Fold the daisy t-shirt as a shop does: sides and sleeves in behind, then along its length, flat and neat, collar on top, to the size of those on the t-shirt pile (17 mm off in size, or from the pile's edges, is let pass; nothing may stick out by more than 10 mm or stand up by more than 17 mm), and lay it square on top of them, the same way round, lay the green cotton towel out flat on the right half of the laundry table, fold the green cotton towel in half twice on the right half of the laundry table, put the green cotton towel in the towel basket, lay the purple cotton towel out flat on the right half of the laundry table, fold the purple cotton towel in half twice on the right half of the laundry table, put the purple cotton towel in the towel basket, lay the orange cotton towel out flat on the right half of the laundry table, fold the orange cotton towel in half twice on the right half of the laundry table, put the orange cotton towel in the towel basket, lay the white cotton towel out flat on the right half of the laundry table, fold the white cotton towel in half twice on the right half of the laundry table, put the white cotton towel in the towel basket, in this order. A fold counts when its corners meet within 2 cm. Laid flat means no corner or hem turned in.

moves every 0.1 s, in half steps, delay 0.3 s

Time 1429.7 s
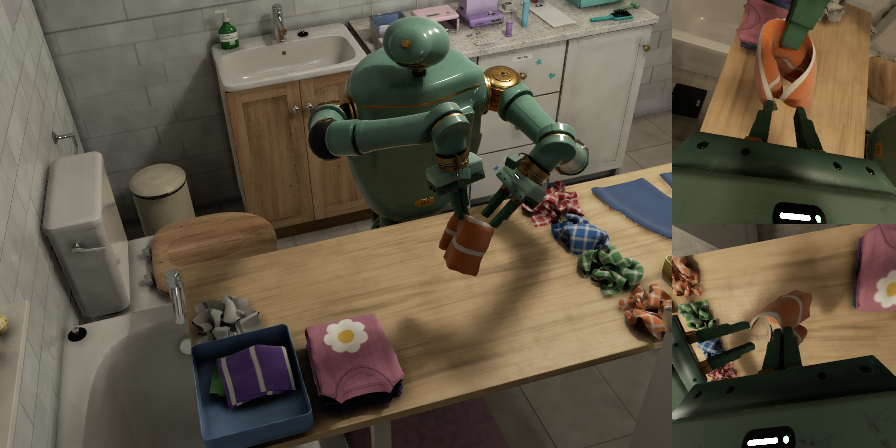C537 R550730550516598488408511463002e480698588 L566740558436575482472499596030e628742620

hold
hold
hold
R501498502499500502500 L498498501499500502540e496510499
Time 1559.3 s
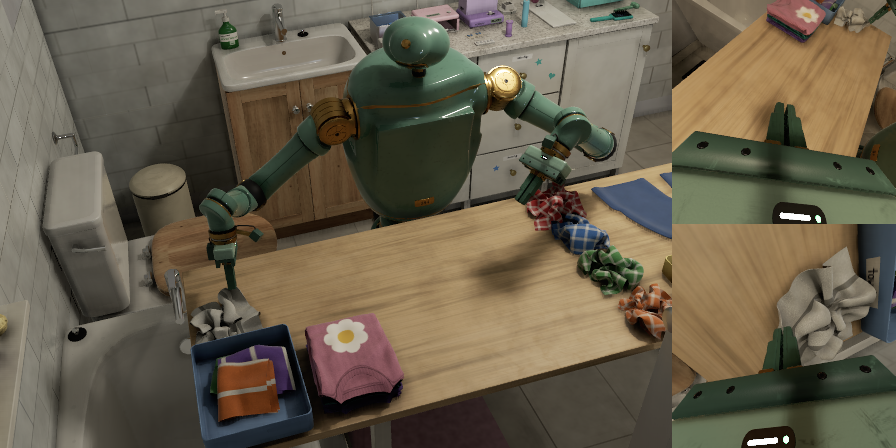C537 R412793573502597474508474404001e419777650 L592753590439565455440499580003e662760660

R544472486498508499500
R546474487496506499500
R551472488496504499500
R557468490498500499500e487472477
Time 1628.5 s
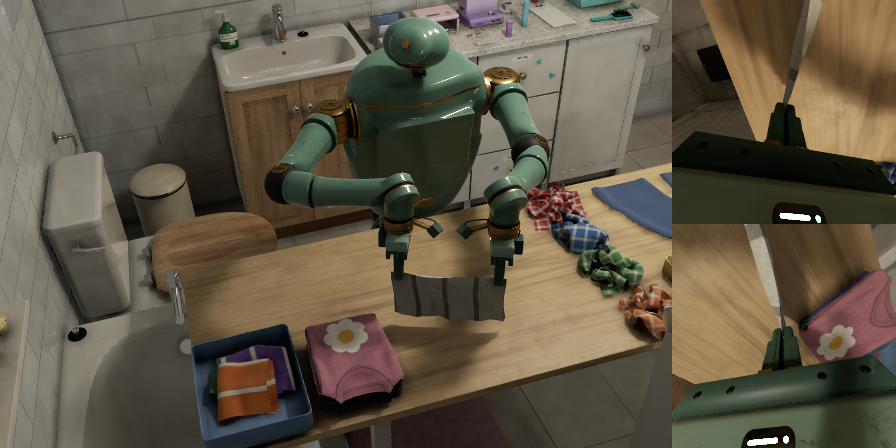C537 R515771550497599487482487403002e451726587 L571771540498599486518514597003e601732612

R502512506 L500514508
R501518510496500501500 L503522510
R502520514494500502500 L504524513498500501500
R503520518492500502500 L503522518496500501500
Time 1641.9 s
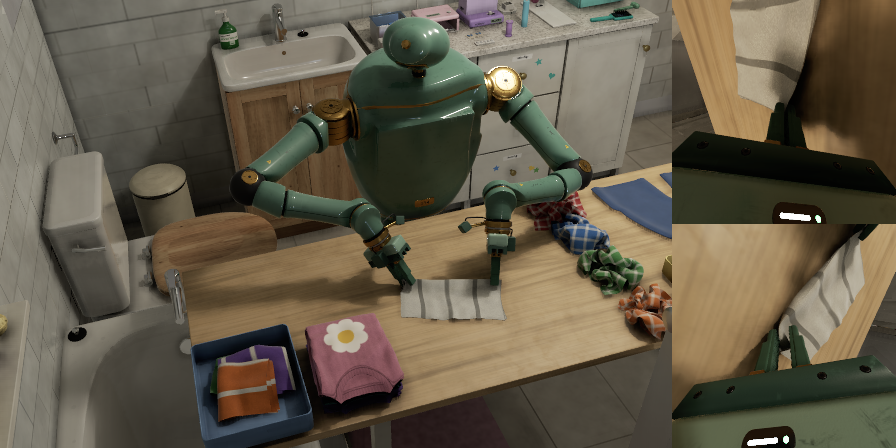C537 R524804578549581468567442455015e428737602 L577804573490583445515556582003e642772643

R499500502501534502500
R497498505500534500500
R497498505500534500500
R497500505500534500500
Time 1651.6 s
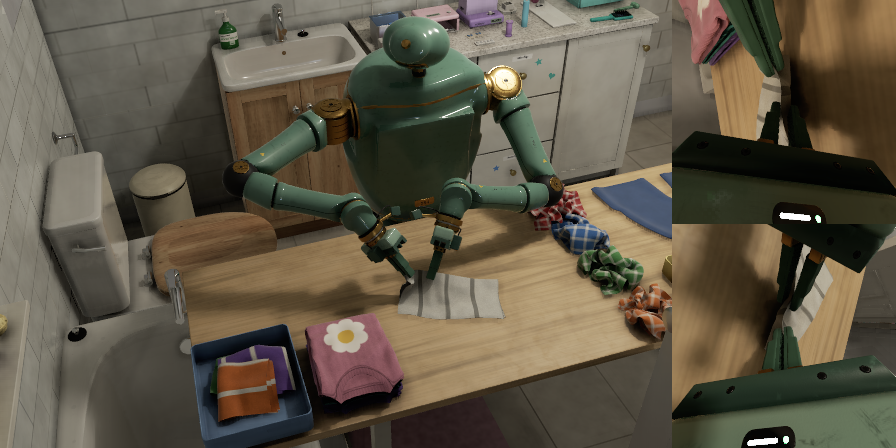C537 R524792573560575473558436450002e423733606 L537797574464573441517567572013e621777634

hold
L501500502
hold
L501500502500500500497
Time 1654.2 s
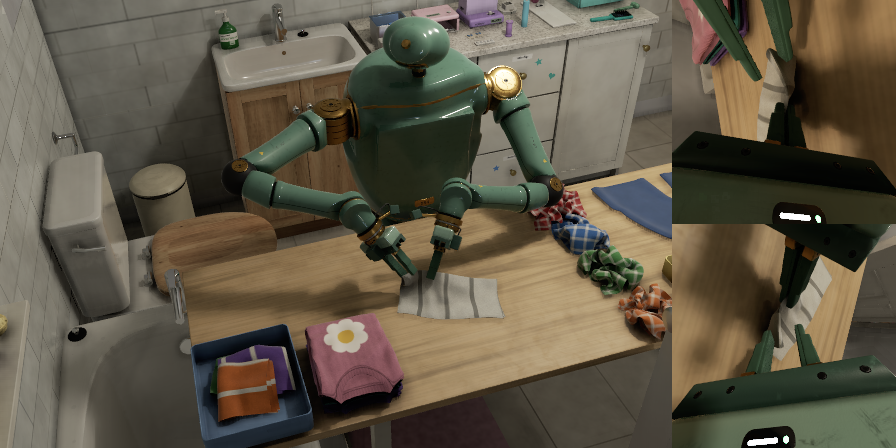C537 R523791574560575473558436450030e422733607 L537797575464572441517567572002e621777633

R478490510492486500500 L501496502
R475490509494486500500
R478494504493484498500 L500494500500498500500
R481500499491480496500 L502494499499494498500
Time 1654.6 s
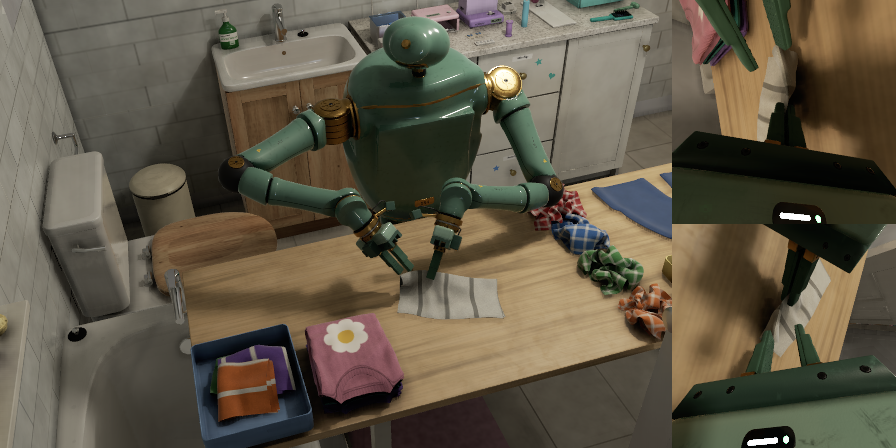C537 R521788575560575473560435453030e420732610 L537797575464573441517567572002e621777633

R480508495491478496500 L501492498499492496500
R481514491493478496500 L501490496498492494500
R482520486492480494500 L501488496498490494500
R481524485492480494500 L501490498498490494500
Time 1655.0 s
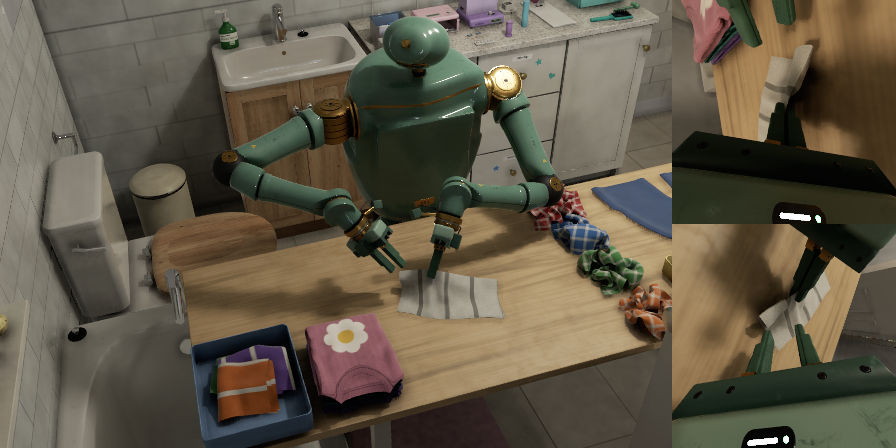C537 R516787576565573477564432465030e416731615 L537796574466573440516567573002e620777633

R484524486492482494500 L501490498500492494500
R486524485493484496500 L501490496500492494500
R489518489495488497500 L499490496499494496500
R494508493498494499500
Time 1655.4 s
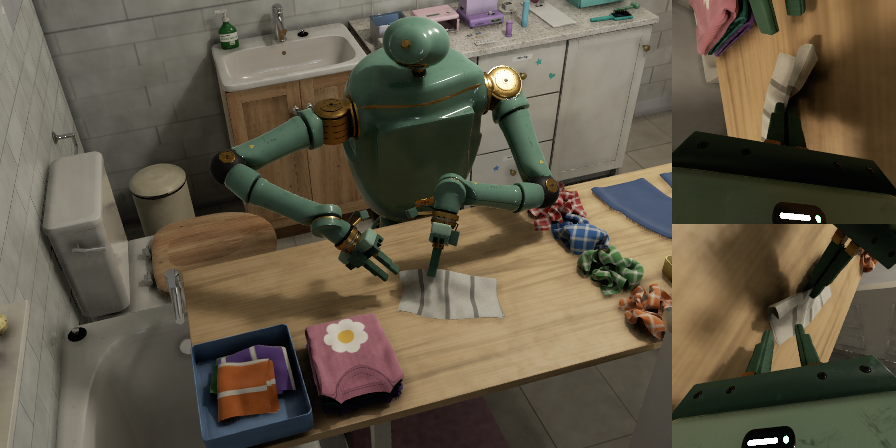C537 R512792573570569483566428479030e414732618 L537794574473573438514567573002e617776631

hold
hold
hold
hold
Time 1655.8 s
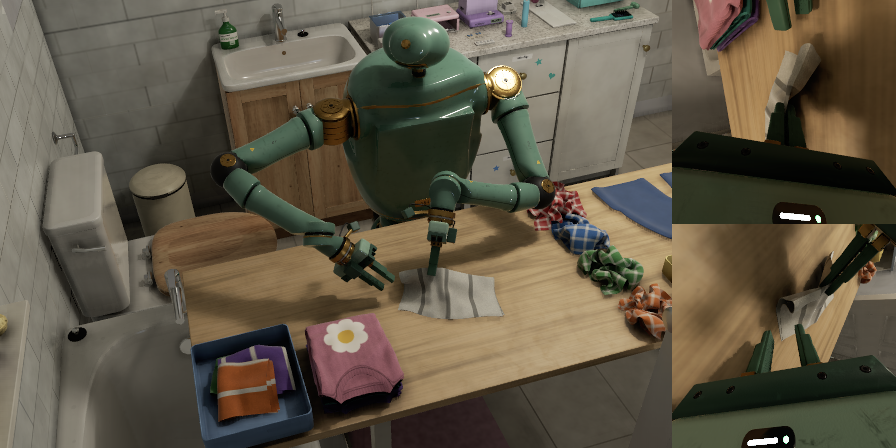C537 R510796571573567487565425487030e414734618 L537793573477574436513567573002e614775630

R501498502
hold
L502498501501504504500
L503496503502506508500
L502494506503508512500
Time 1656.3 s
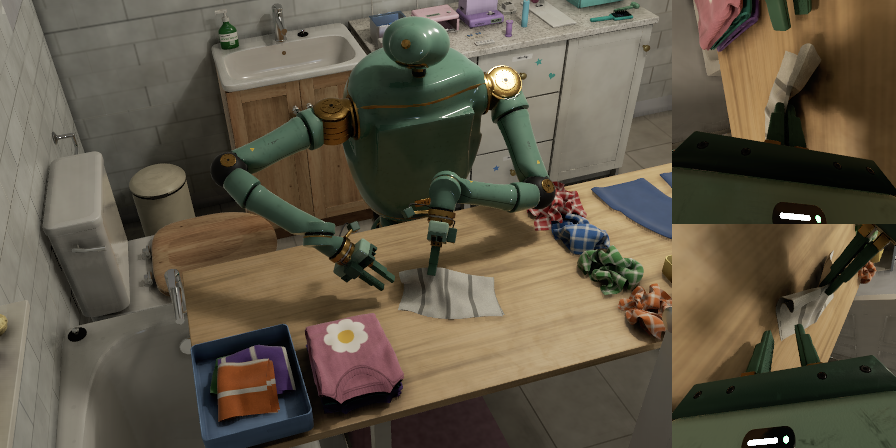C537 R510795571573567487565425487030e414734618 L537793573477574436513567573002e614775630

L502494506503510512500
L501494504503512512500
L501492504504512513500
L503492503504512513500
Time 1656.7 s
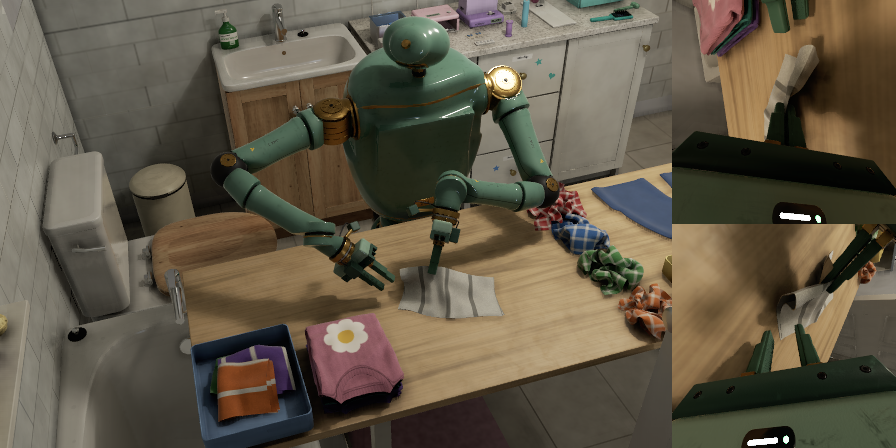C537 R510795571573567487565425487030e414734618 L537792574470573439512566574002e617775631

L503490503504512513500
L501492504504512513500
L502492506504512513500
L502492506503510512500
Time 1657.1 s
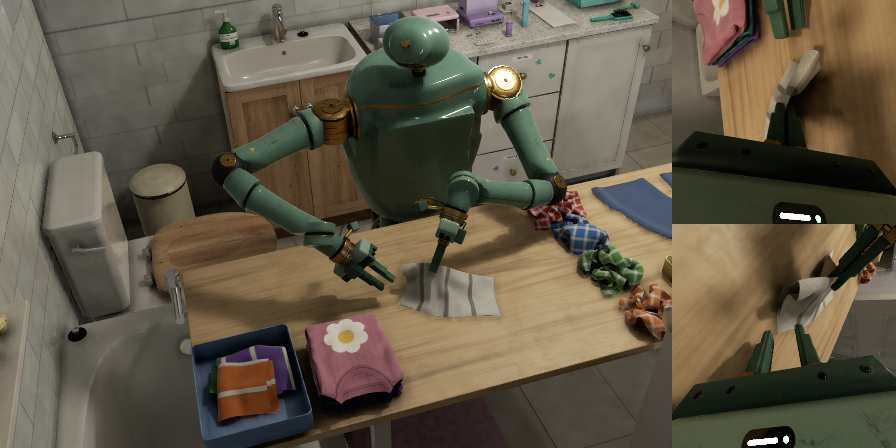C537 R510795571573567487565425487030e414734618 L538791574458572444513565574002e623775633

L503492503503510512500
L503492503504512513500
L501492504504512513500
L501492504503508510500
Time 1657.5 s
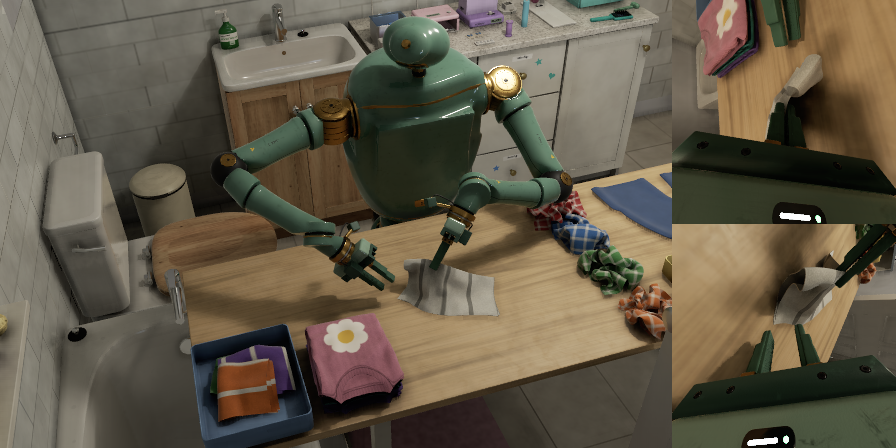C537 R510795571573567487565425487030e414734618 L538789575447569450513565575002e627775635

L501494504502504506500
hold
hold
hold
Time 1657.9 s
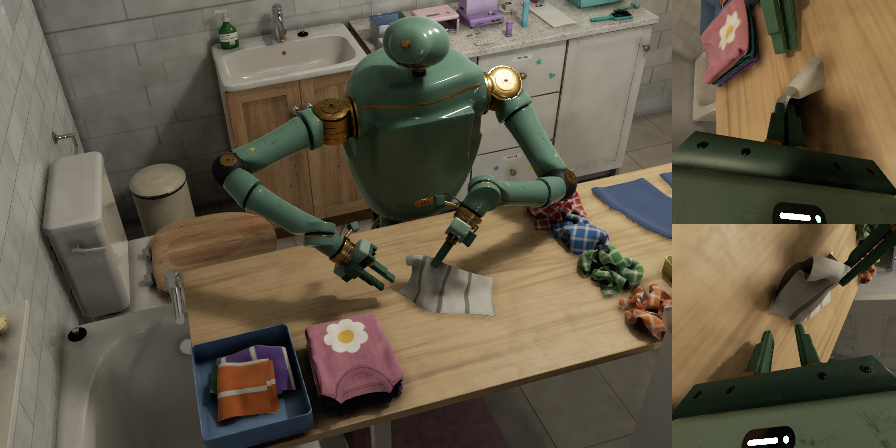C537 R510795571573567487565425487030e414734618 L538787575439565456513564576002e630775636

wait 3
R498496501503502497505 L503492497
R496492501510506493500 L509484493502500501500
R495486504518508489500 L514476490504498501500
R495480504521510488500 L516470489507496502500
R496478501521512486500 L514466490509496502500
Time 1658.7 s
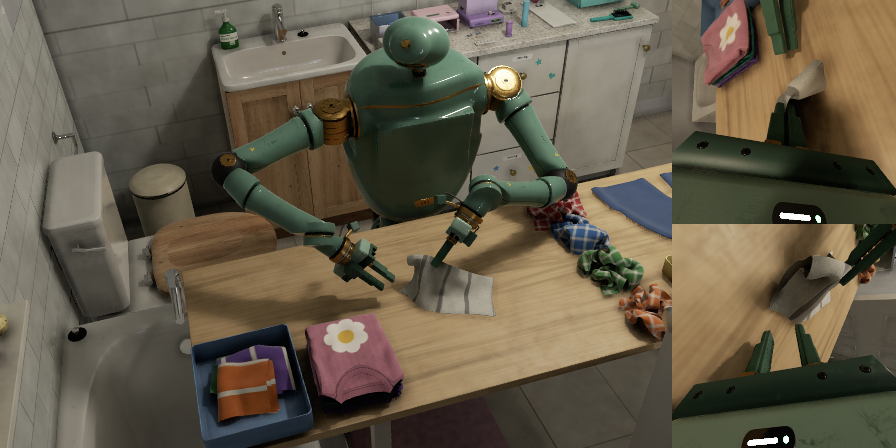C537 R510795571574566487565425486035e414734618 L539787575438565456513564576002e631774637

R498476499521514486500 L514464490509498502500
R498476501521512486500 L516464489506498500500
R498474501523512485500 L518462489506498500500
R501474502523512485500 L518460489507498502500
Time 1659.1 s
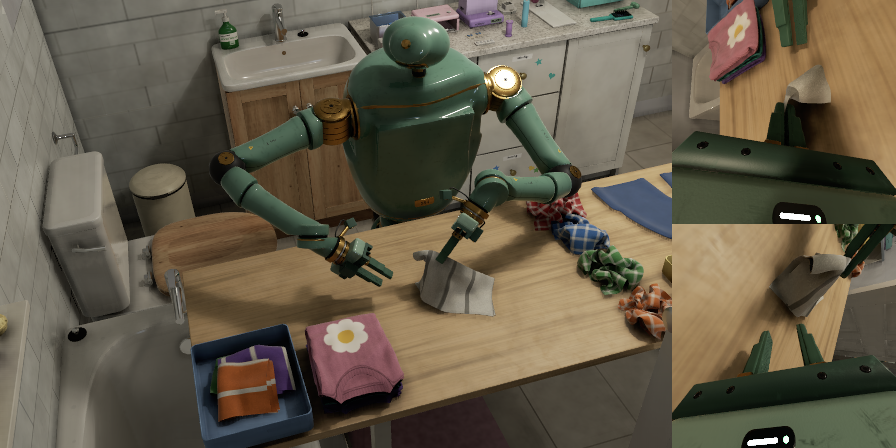C537 R509791571579561490556423470035e413734620 L542781573438566458511560579002e632770634

R501472502523512485500 L517460487507496502500
R501472502521512486500 L515460487507498502500
R502472501521512486500 L513462488507502502500
R504474501523512485500 L513464488505502505500
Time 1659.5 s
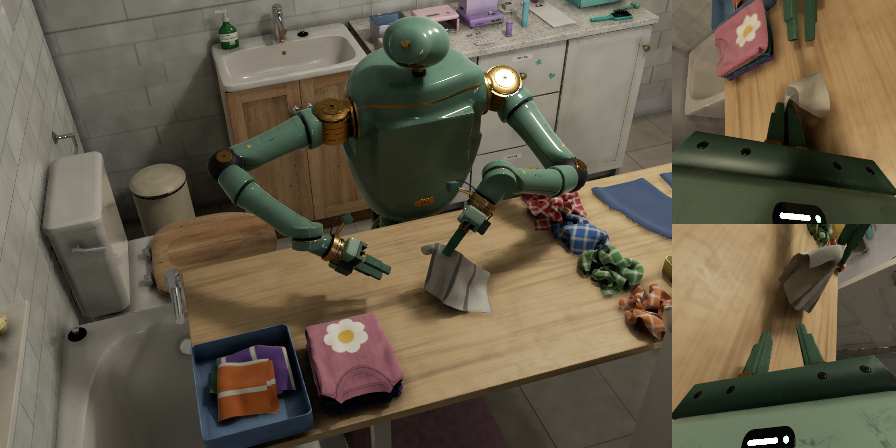C537 R508786571584554492544424453035e412734622 L545773570438568461509556582002e634763631

R504472499523512485500 L515464486505502505500
R504470499521512486500 L517462487505502505500
R506470498521512486500 L516460489505502505500
R508470500523512485500 L516458491505502505500
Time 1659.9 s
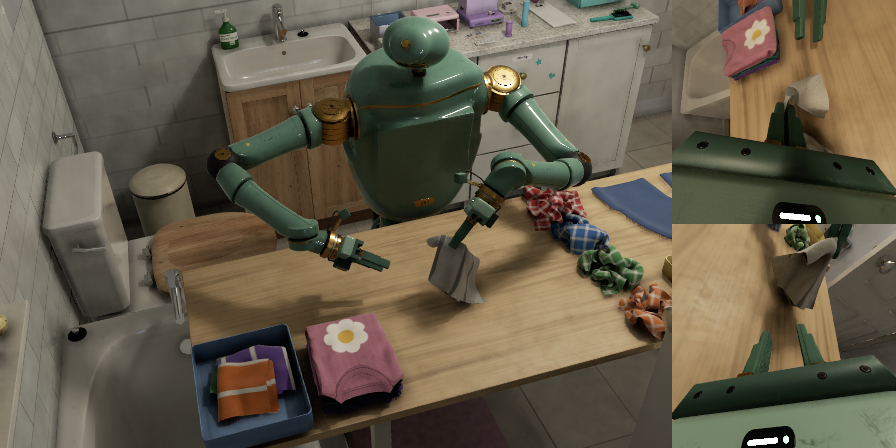C537 R509781571589546492531429437035e411734623 L548765568437568464508552585002e635757628

R508468500523512485500 L514458492505504505500
R510466499521512486500 L514458490505504505500
R510466499521512486500 L514458490505502505500
R510468499521512486500 L512460490505502503500
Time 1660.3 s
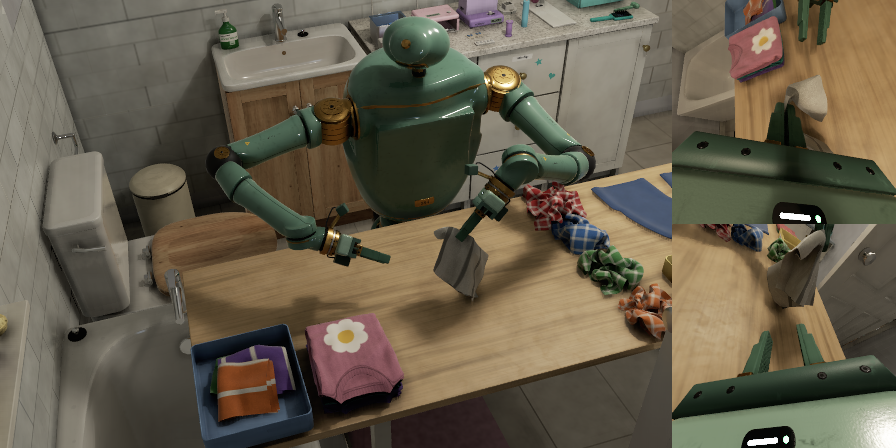C537 R510774570592537490517438424035e410733625 L552757565434568468508549587002e636751627

R508470500523512485500 L510460491505502503500
R508472498523512485500 L509456493507504504500
R507474496521512486500 L509454493507504504500
R508474498519512486500 L510452493505504503500
